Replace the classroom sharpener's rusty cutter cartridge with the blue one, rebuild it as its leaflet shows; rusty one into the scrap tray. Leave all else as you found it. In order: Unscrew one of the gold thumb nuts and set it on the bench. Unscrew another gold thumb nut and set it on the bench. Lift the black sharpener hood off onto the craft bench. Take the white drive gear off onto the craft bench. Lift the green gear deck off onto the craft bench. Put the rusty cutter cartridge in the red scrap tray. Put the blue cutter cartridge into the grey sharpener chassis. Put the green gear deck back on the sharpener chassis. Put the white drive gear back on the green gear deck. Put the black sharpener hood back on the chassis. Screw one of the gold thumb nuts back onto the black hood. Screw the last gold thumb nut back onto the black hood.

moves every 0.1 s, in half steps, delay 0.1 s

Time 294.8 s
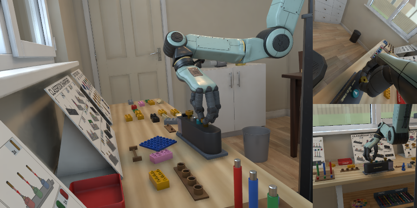C512 R533549431500600497546497411016t519539648i531574650m507574649r487551567e600497465

R500498500t501525491i498487495m500489495
R500500500t500507498i499496499m500497499
Rt500499500i500501500m500501500
hold
R500502500i500501500
Rt500500499m500501500
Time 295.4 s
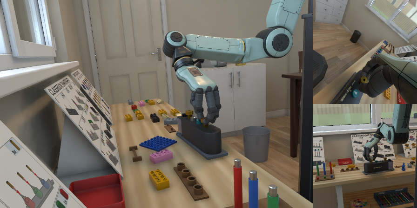C512 R533549431500600497546497411020t519536648i531576650m507576649r487551567e600497465

Rt500497500i499503500m500503500
Rt500492500i499507500m500508500r500499504
Rt500491500i499510499m501510500r500499506
R501496499t500494500i500506499m501506500r500499506
R503490497i500502500m501501500r500499506
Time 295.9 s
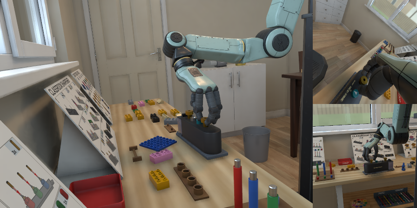C512 R533549431500600497546497411035t519530648i530585650m508585649r487550572e600497464

R501490499500510500500t501497501r500499506
R501496499500526500500t501499500r500499505
R500500500500546500500i500499500
R500500500500564500500t500501500
R500500500500572500500
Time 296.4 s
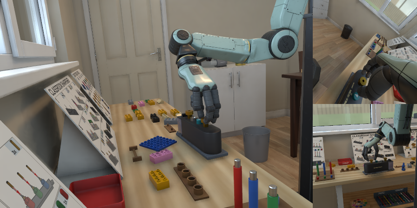C512 R533548430500600498522498402039t520527648i530585650m508585649r487549580e605499465

R503500500500574500500
R501500499499574501500
R500500500500574503500
R500500500500572503500
R500500500500568503500
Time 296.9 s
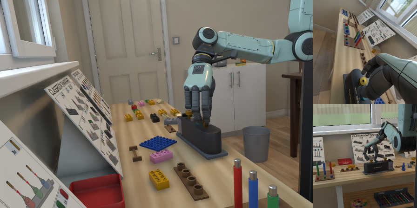C512 R533548430499600498453498412038t520528648i531585650m508585649r487549580e626503467

R500500500501564501500
R500500500501560501500
R500500500500558503500
R501500501500556503500
R500500500501552501500
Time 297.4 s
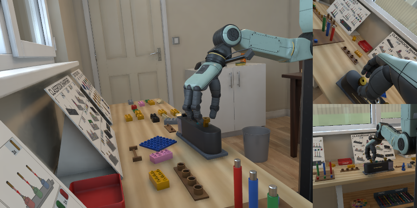C512 R533548430498600499412498453038t520528648i531585650m508585649r487549580e639503469

R501500499500552500500
R499498499500554500500
R500500500501554501500
R500500500501554501500
R500500500500558500500
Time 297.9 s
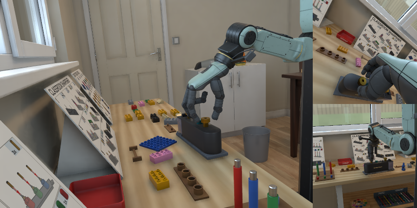C512 R533548431497600501400497502038t520528648i531585650m508585649r487549580e641503471

R499500499500562500500
R500502497501566499500
R500502497500570497500
R499500499500572497500
R500500500501570499500
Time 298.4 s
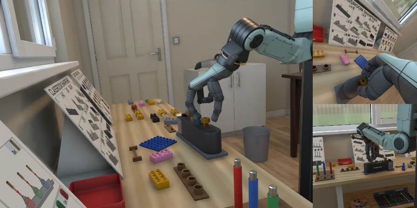C512 R532548431498600501420497561038t520528648i531585650m508585649r487549580e631503466

R500500500501558499500
R500500500500542497500
R501504499500522497500
R501508496
R501508496
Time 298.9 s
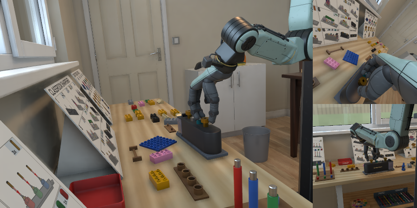C512 R533548431499600502450497587038t520528648i531585650m508585649r487549580e620501457

R501506499
hold
R500500500
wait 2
Rt500501500i500499500m500499500
Rt500504500i500496500m500496500
Ri500496500
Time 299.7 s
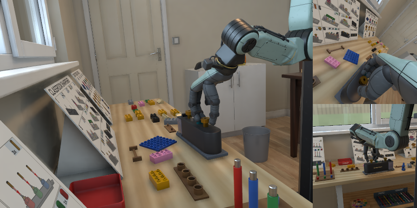C512 R533549430499600502450498587037t520528648i530584650m508584649r487549580e620501457

Rt500504500i500496500m500496500
Rt500504500i500496500m500496500
Ri500496500m500496500
Rt500503500i500495500m500496500
Rt500504500i500495500m500496500
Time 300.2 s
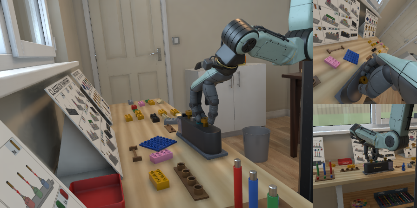C512 R533549430499600502450498587024t520534648i531577650m508578650r487549580e620501457

Ri500501500m500501500
Rt500499500i500499500m500499500
Rt501512497i499492498m500493498r500500498
Rt502526491i498485495m499486495r500500496
Rt504535486i497480493m499482492
Rr500500497
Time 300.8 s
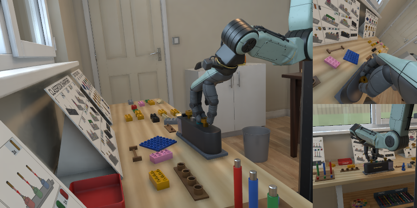C512 R533549431499600502450498587018t520538648i531575650m508575650r487549578e620501457

R500500500500502500500t504534485i497481493m499483492r500500497
Rr500500497
Rr500500497
R500500500500498500500t504534486r500501497
R500498500500492500500
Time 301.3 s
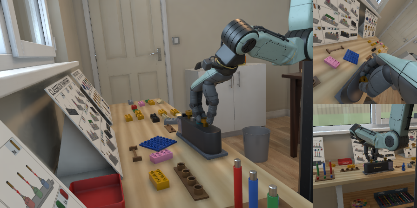C512 R533549430499600503451497587016t520539648i531574650m508575649r487549573e620501457

R500498500500484500500r500501497
R500498500500474500500
R500498500500466500500
R500498500500464500500r500502498
R501498501499464501500
